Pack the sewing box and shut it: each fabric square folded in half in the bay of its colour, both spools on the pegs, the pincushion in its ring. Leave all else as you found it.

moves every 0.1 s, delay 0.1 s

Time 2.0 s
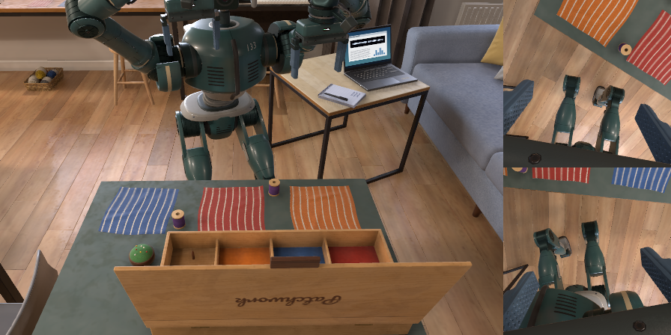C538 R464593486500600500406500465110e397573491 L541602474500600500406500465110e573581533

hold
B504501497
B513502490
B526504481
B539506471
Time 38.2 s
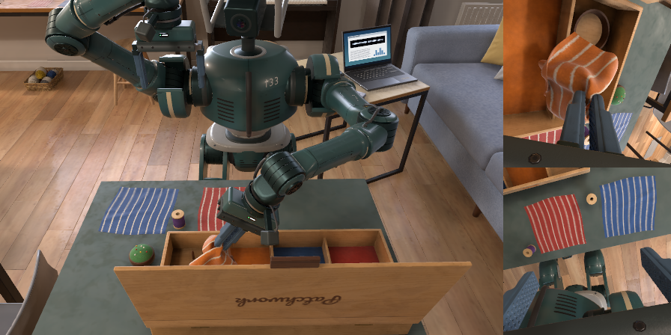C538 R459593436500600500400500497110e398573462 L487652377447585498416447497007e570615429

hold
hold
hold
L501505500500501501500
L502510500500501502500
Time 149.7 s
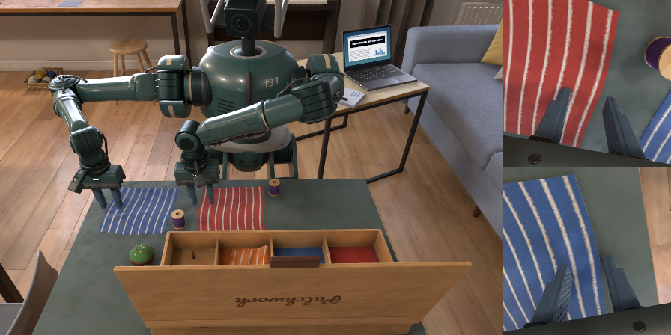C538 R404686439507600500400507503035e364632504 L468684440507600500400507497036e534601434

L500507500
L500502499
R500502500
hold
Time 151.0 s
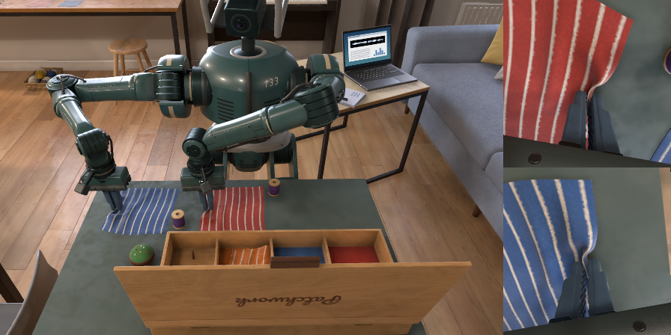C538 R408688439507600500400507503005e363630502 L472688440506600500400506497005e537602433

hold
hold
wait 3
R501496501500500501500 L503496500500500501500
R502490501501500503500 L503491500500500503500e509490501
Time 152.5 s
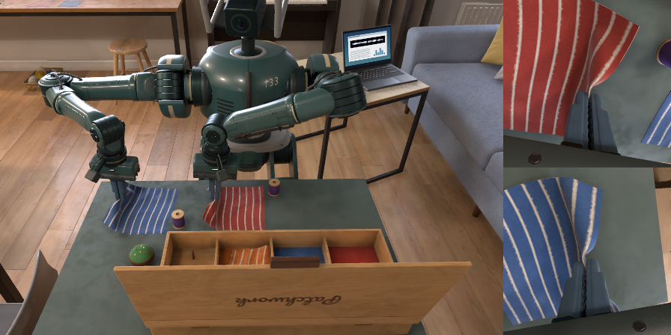C538 R413677439492600500400492503002e364624491 L477677440491600500400491497002e552595433

R519491500501500508500 L520491500500500510500
R522492500500500509500e513475462 L522492500500500510500
R523494499501500510500e519471457 L523494501500500511500
R523496499501500511500 L523496500500500512500
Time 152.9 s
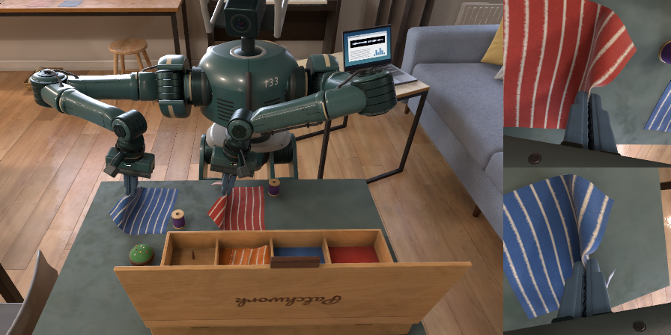C538 R422673438480598500402480503002e368615476 L485673441477597499403477497002e569595435

R523499499501500512500 L523500500500500514500
R522502499500500514500 L522503501500500515500
R520505499500500514500 L519506501500500516500e548521517
R518507500501500514500 L517508501500500516500
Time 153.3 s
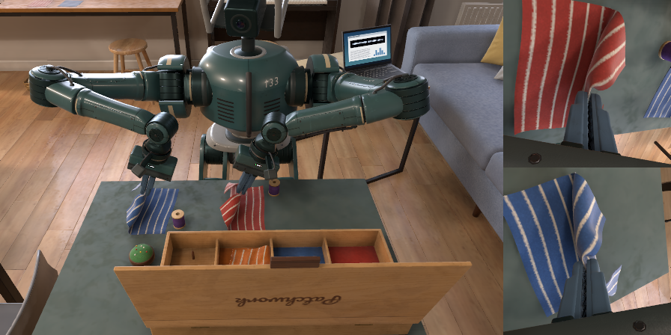C538 R431672438462593501407462503002e381604456 L495673441458591499409458497002e590601440

R516509500501500514500 L515509501500500515500
R514510500500500513500 L514510500500500514500
R512511500500500512500 L512510500499500513500
R509511500501500510500 L509510500499500512500
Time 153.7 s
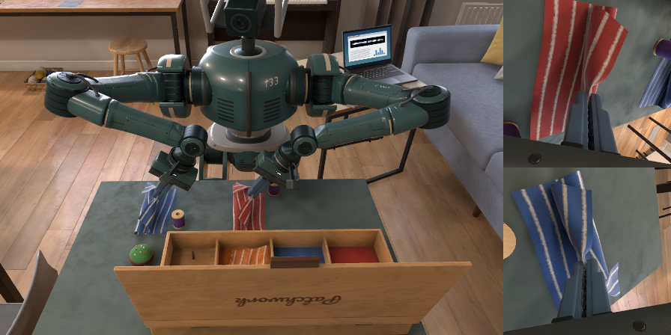C538 R438676438444583502417444503002e399601440 L502676441439579498421439497002e607612448

R507511500501500509500 L506511500500500510500
R505511500500499508500 L504511500500500509500
R503512500500499507500 L502511500500500508500
R501512500500500506500e518506491 L502511500500500507500
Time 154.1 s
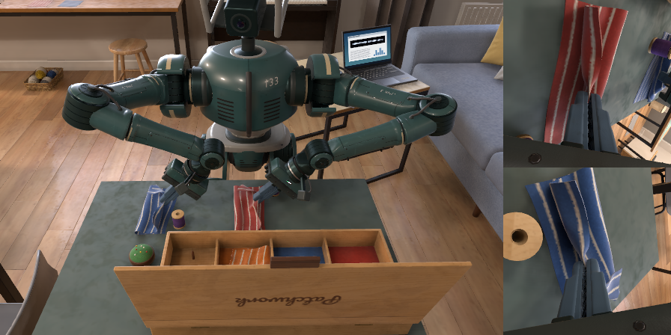C538 R441680438433575502426433502002e412604432 L504681441428569498431428498002e615620455

R500507500 L501507499500500504500
R500502500500500501500
hold
hold
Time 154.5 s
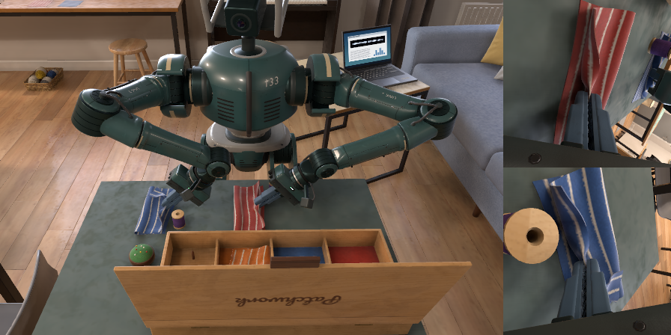C538 R442683438429571502429429502002e416606430 L505684441423564498436423498002e617624457

hold
hold
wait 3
R501500499500500500515 L500499501500500500514
R501499499500500500507 L501499501500500500512
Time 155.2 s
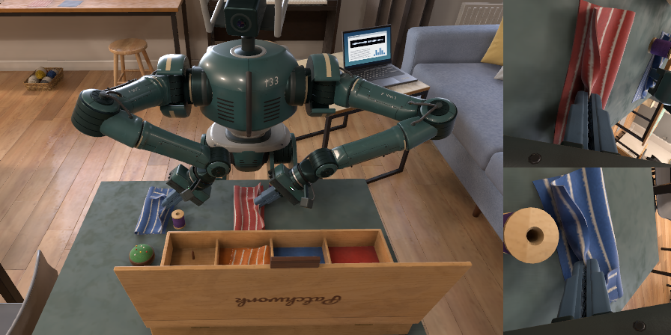C538 R442683438429571502429429502003e416606430 L505684441423564498436423498002e617624457

R501499500 L502498500
R501498501500500500504 L502497500500500500507
L502497500
R501499500
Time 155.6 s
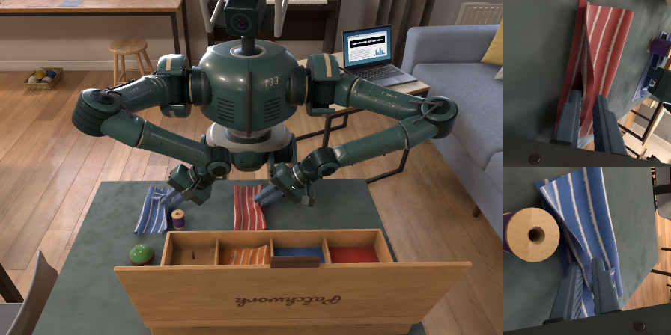C538 R442683438429571502429429502012e417606430 L506683441423564498436423498019e617623458

hold
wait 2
L501500500
hold
hold
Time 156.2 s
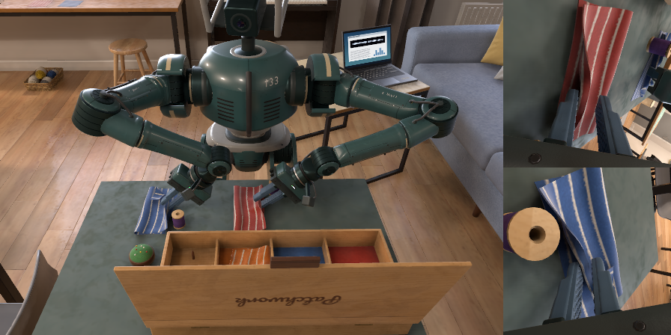C538 R442683438429571502429429502012e417606430 L506683441423564498436423498021e618623458

hold
R503496500 L506494500500500500505
R507493500 L512488500500500500504
R508491500e508492500 L514485500
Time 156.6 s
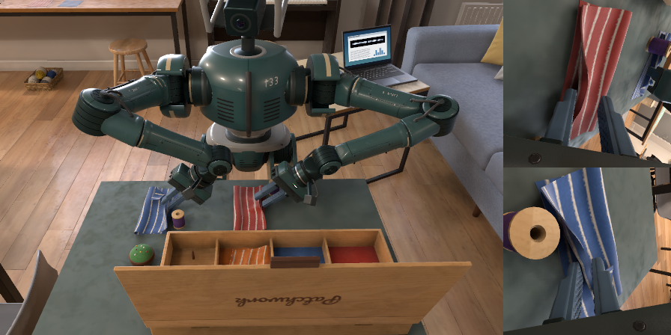C538 R443682438430571502429429502012e417606430 L508681441424564498436424498026e619623460

R507492500e509489501 L512486500
R506492500 L508488500
R504493500 L504490500500500500503
R502495500 L502491500501499499500
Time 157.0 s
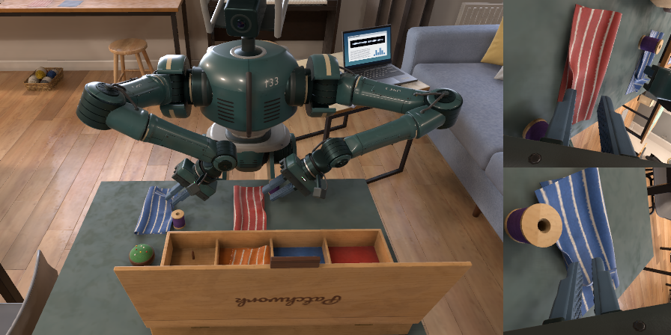C538 R446678438429571502429429502012e420602430 L512675441423564498436423498025e623622467

R500495500 L500492499502498498504e500489499
R499495500499501499500 L499492499503497496500e497487495
R499496500499501498500 L499493498503496495500
R499496500498501497500 L499493497504495494500
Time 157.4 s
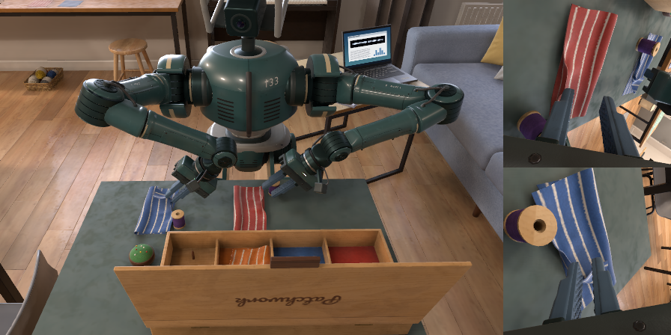C538 R446676438430572502428430504012e420600430 L512672441426567497433426493029e623618466

R498496500498502496500 L499494497506493492503
R497496499497502495500 L498494496507491490500
R497496499496503494503 L497494496508490489500
R496496500496503493500 L497494495509490489500
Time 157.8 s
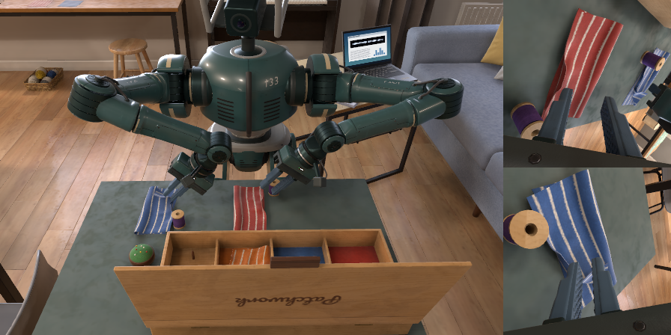C538 R445675438435576501424435508012e415599433 L512669440435576496426436479032e619612462

R495496500496503492500 L498495494509489489500
R495497499496504491496 L498496495509488488500e478476485
R495497499495505491500 L497497495509487488503e476476485
R495498499495505491500 L497498495508487490500e479480488
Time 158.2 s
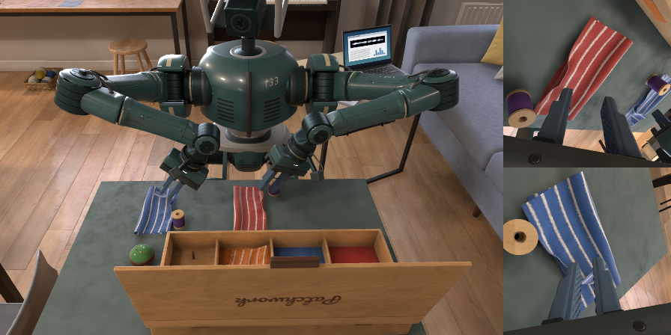C538 R443673438445583500418445516011e406597437 L511667438450587497422453459032e611603455

R495498499496504491500 L497499495507488491503
R494499500497504491500 L497500495507488492500
R494499500498505491500 L496500495506488492500
R494499500499505492500 L496500495506487493500
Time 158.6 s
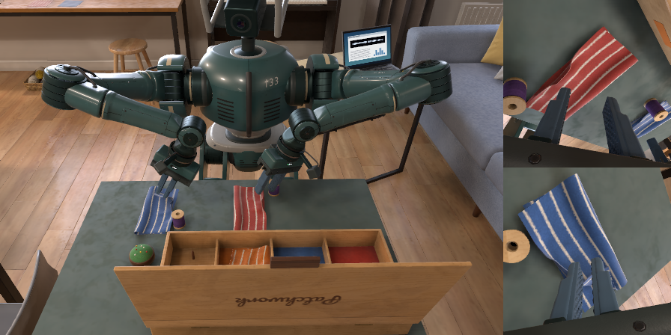C538 R441672438456590498413458524011e396598444 L509667435462592499426469440037e602596450

R495500500499504493503 L496500495505487493500
R495501500500504493500 L496500495505487493500
R495501499501505493496 L496500495505487493505
R495501499501505494500 L496500495505487493500
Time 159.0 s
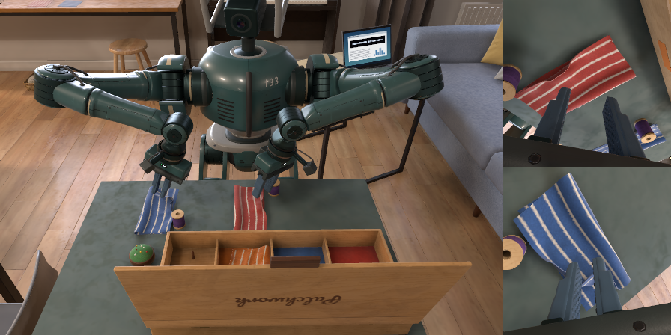C538 R439672438466594500410468530014e387601451 L508667433472596500436482425037e594591447

R495501499501505494500 L496500495505487493500
R494502500501504494500 L496500496505487494500e481490496
R495502500501505494500 L496500496504487494500
R495502499501505495500 L496500496503488494500
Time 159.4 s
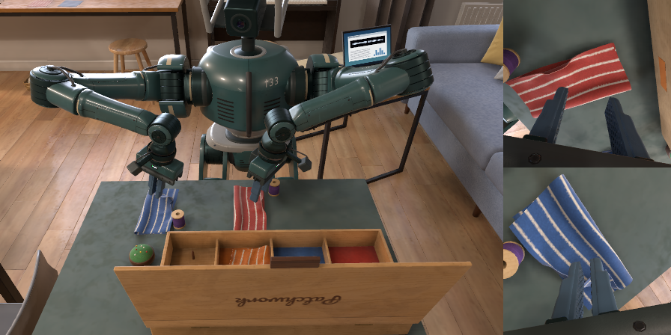C538 R436673437475597504410475536009e381604457 L506667431481598503451493413042e587588444

R495502499501505495500 L497500496503488494500
R495503499502504495500 L497500495503488495503
R496503500502504495500 L496500496503489495500
R496503499501504495500 L496501496503490495500
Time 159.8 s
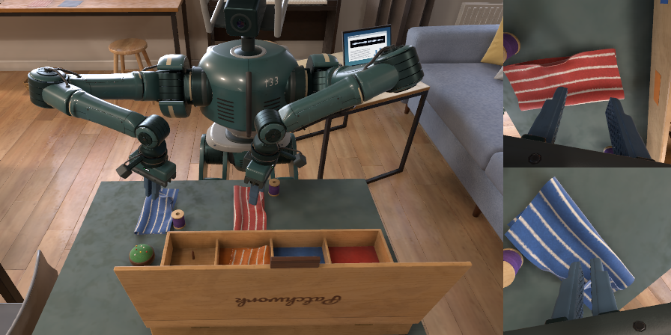C538 R435674437483598507411481542009e376607462 L505667430488599505467501406045e580585443

R496502499501505495500 L497500497503490496496
R496502499501504496500 L497500497502490496500
R496503499501504497500 L497500497502490496500
R496503499501504497500 L496500497501491497500
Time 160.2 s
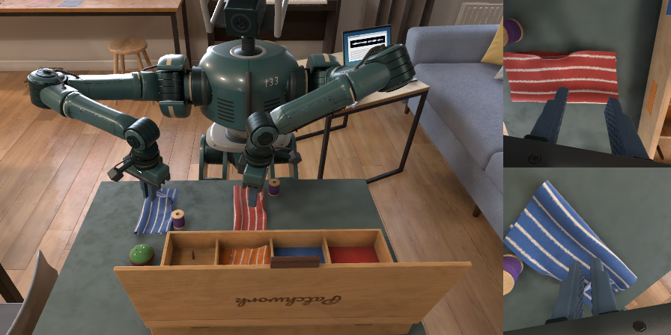C538 R433675436490599510413486547009e373610466 L503667428494600508481506402041e575584442

R497503499502504496500 L496500497501491497500
R497503500502503496500 L497500497501492497500
R497503500501503497500 L498500497502492497500
R497503499501503497500 L498500497501492497500
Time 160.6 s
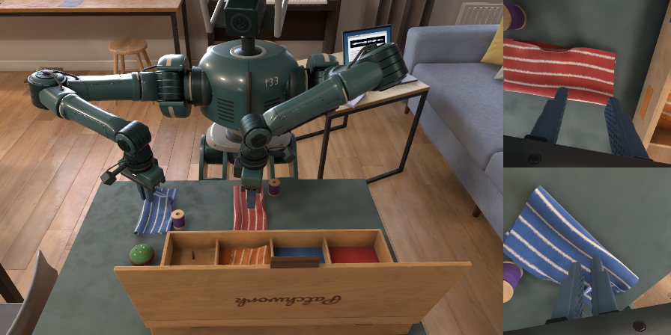C538 R431676436496599513415490551009e371613469 L502667427497600509494509401041e570583441

R497503499501503497500 L497500498501493497500
R498502500501502498500 L498499498500495498500
hold
L501500500500500500500
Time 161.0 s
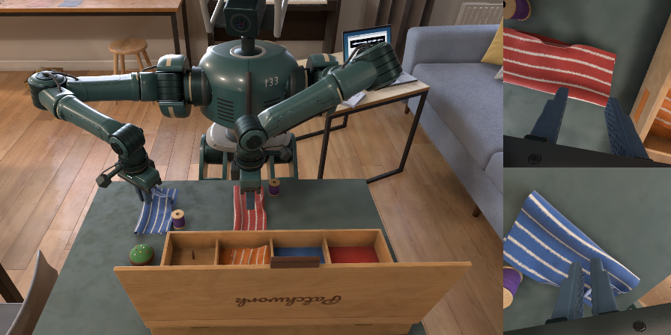C538 R430677436500599514416492554009e370614471 L501667426500600510504510401041e567583441

hold
R500501500 L500501500
R500506502 L499505498e497500500
R501512505501500500500e500499500 L499510495
R502514507502500500500e500499499 L499514494
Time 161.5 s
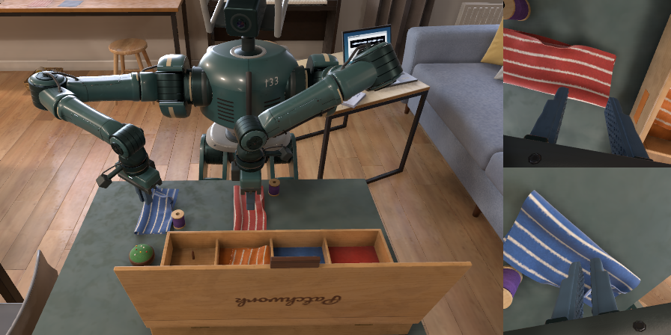C538 R431678436499599514416492554009e370615471 L501668426500599510503510401041e567583441

R503512508502500500500 L500516494
R504509510502500500500 L500519494
R504506511503500500500 L499520494
R507503514505500500500 L499522496
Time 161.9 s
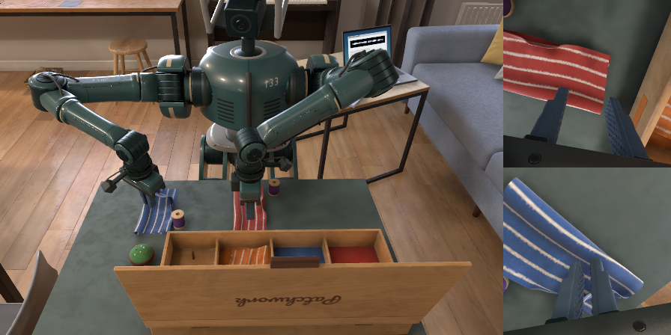C538 R432683440499599517416490554009e370615471 L501674423500599510503510401041e565587438

R510501516506500500500 L500521497
R512500518507500500500 L500519499
R512500519508500500500 L500518499
R513500520509500500500 L500515500
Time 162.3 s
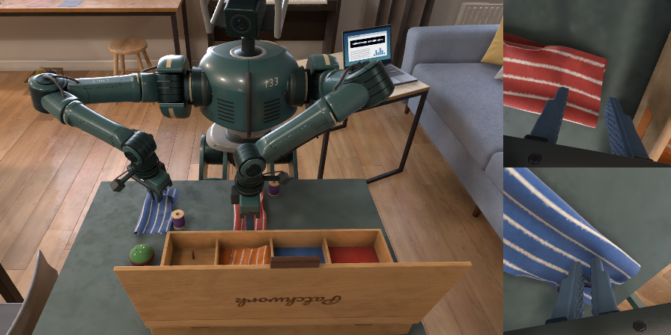C538 R435684446499597525416486553009e372615468 L501683422500599510503510401041e563591436

R515500521510500500497 L500512500
R517498523512500500500 L500507501
R516495523512500500503 L500504500
R512488516508502501500
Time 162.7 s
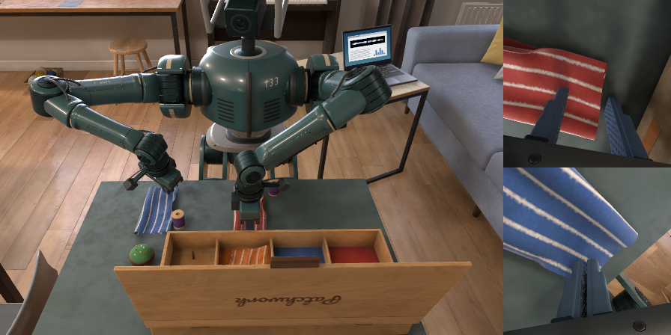C538 R442684455499592539416478550003e375614461 L501687422500600509503509401041e562593434

R507481507504505503508e504489496
R502478500500508504500e501486503
R499479495498511505505e496489508
R496482490496513505500
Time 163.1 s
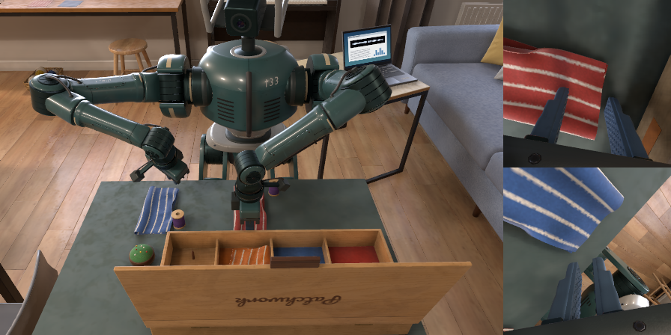C538 R445677460498589545421471554014e377610459 L501687422500600509503509400040e562593434

R493485483494514505505
R490489478491514506500
R488491475490515506505
R489492473490515505500
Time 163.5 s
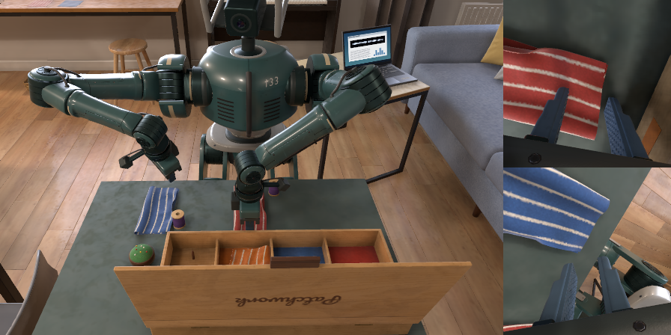C538 R442670454499593537435471571024e375608464 L501687422500600509503509400040e562593434

R490494474491515505503
R493496476493514504500
R495497478494513503500e502495500
R496498480495512503500
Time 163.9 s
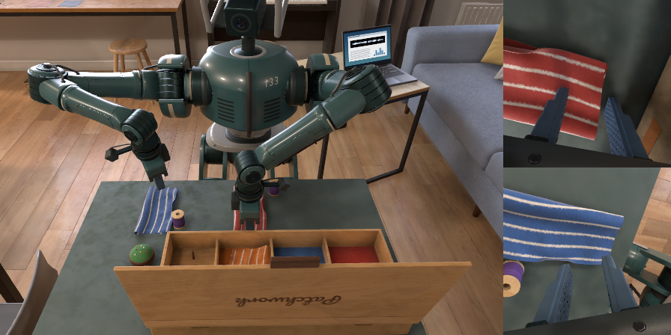C538 R438668443500597525455478586032e374607466 L501687422500600509503509400040e562593434

R496499481495512503505
R497499482496512502500
R498499483496511502500
R498500484497510502500
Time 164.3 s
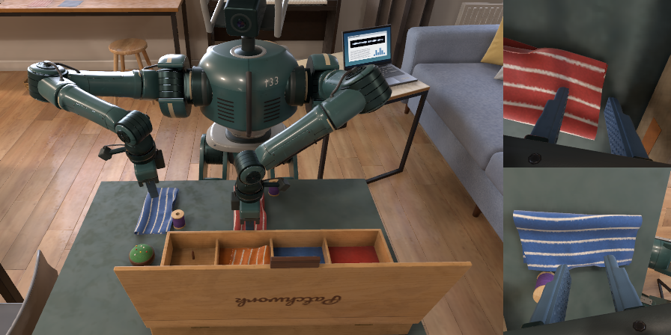C538 R437667435500598518472483594037e374606466 L501687422500600509503509400040e562593434

R498500485497510502503
R498500485497509501500
R499500486497509501500
R499500486498509501500
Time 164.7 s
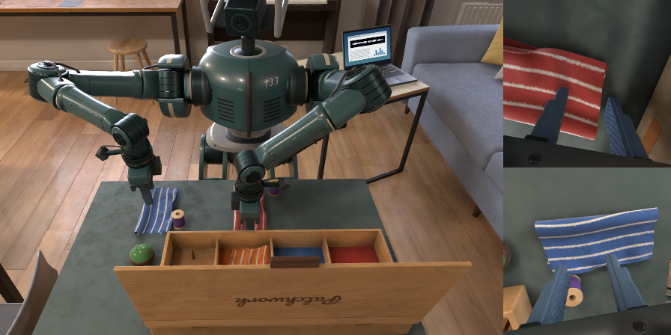C538 R436667429500599514486487598040e375605464 L501687422500600509503509400040e562593434

R499500487498508501500
R499500492
R500500497499501500504
hold
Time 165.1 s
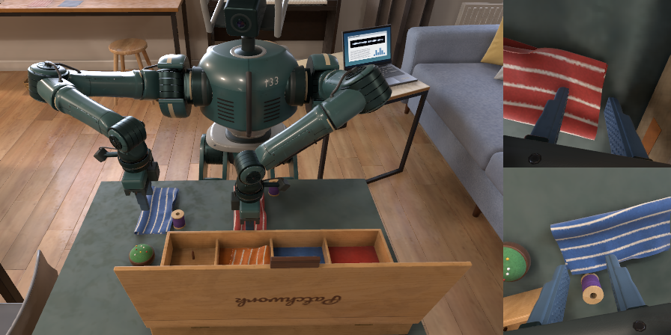C538 R436666424500599511497489599040e376605463 L501687422500600509503509400040e562593434

hold
R500500500500500500497
hold
hold
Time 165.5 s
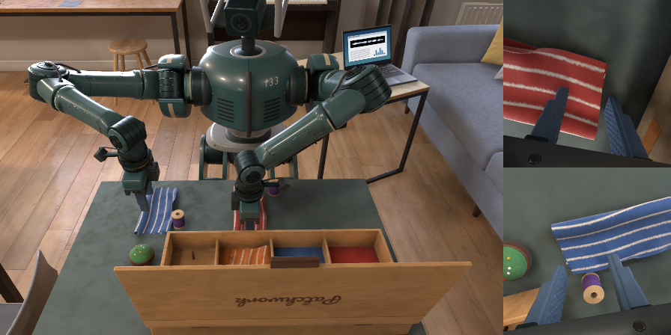C538 R436666424500599510497490599042e376605463 L501687422500600509503509400040e562593434

R500501499
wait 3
R500505498e502496499 L500504503501500500492
R501510496e503498496 L500504505501500500483
R501513494 L500503507
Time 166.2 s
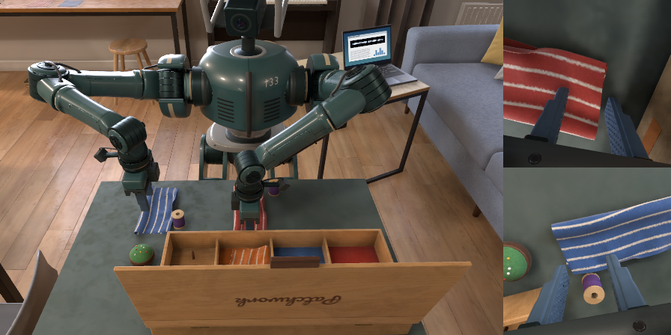C538 R436667423500599510497490599041e377604463 L501687422500600509503509400041e562593435

R501516493 L500503510502500500482
R502519494 L500502509
R502521494 L500502509502501500492
R501522496 L500502508
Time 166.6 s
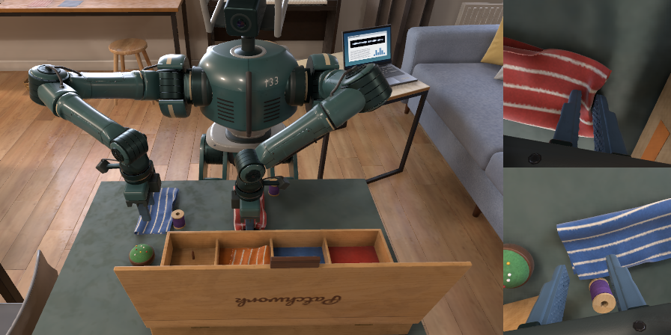C538 R437674421500599511497489599041e378606460 L501687424500600509504509400014e562592435

R500522497 L500501506
R500520498
R500518499
R501515500
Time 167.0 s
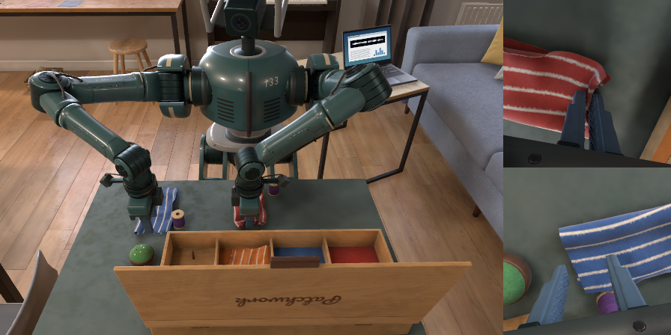C538 R437683419500599511497489599041e379609457 L500687426500599510503510401007e562592435

R500512500
R500507500
R500504500
hold
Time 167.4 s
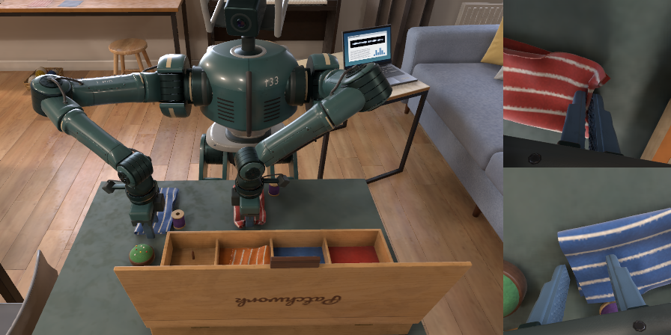C538 R437687419500599510497490599041e379610456 L500687426500599510503510401006e562592435

hold
R500504502501500500492
R500503504501500500483
R500503506
R500503509502500500481e499498502
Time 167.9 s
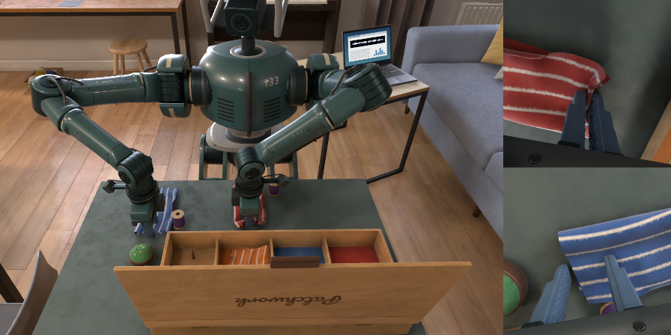C538 R437687419500600509497491600033e379610456 L500687426500599511503511401006e562592435

R499502509
R499502508502500500492
R500502508
R500502507
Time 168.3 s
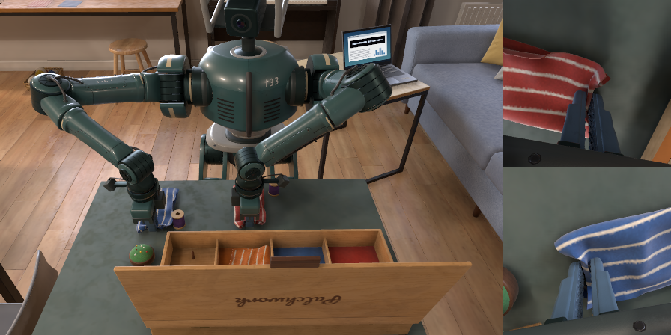C538 R437687422500600510497490599007e379610457 L500687426500599511503511401006e562592435

hold
hold
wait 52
R499496503 L500496501
R499489503 L500490501
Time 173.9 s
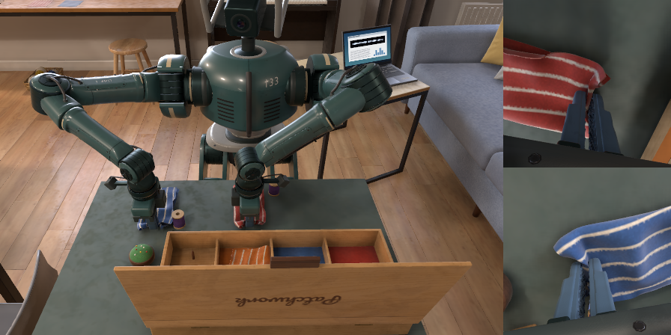C538 R437687423500599510497490599007e378610458 L500687426500599511503511401006e562592435

R499484501 L500485501500499500495e502489506
R499484500500500500495 L500484500
R498484500 L500484501
R498484500 L500484501
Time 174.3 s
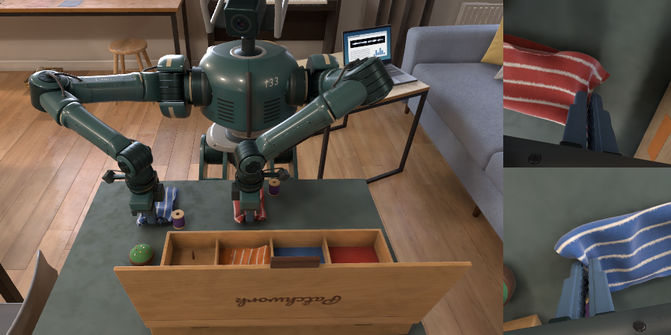C538 R437682424500599511497489599005e377609460 L501682427500599511504511401004e563589437

R498483501 L500484502
R498483502 L500483503
R497482504 L500481504
R496481505e497492509 L500481504
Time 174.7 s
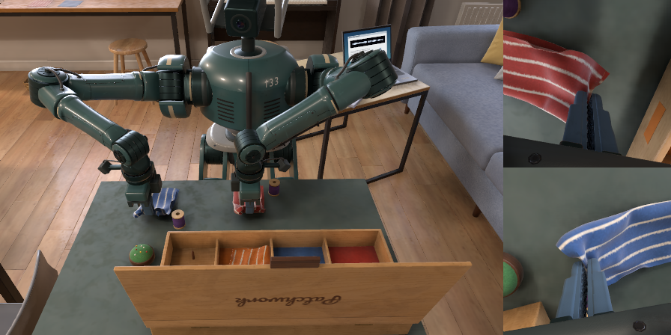C538 R436675424500599511497489599004e376607462 L500675427500599511504511401004e565586439

R497480505e497492509 L500480504
R497479504 L500479503
R497477502499500500500 L500477502499500500500
R497475500498500500500 L500475501498500500500
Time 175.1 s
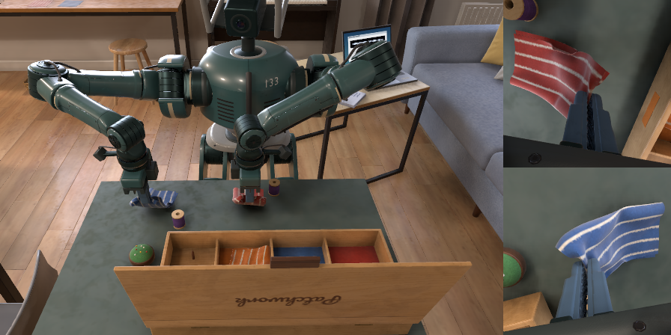C538 R434666426500599511497489599004e375605466 L501667429500599511504511401004e567582442

R498474500497500500500 L501474501497500500500
R499473500497500500500 L502474500497500500500
R500471499497500500500 L504475499497500500500e505486512
R501470498497500500500 L506476498497500500500
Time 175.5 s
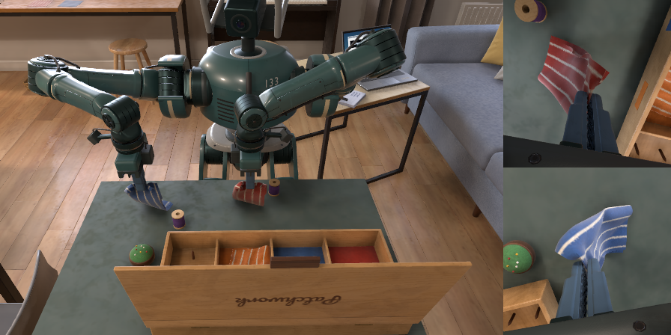C538 R433655426500600507497493600004e374603469 L501656429500600507504507400004e570577446

R501468498497500500500 L512477496497500499500
R502466498497500500500 L518478493497500499500
R503469498497500500500e505486502 L523481491497500500500
R505475498 L526485491497500500500
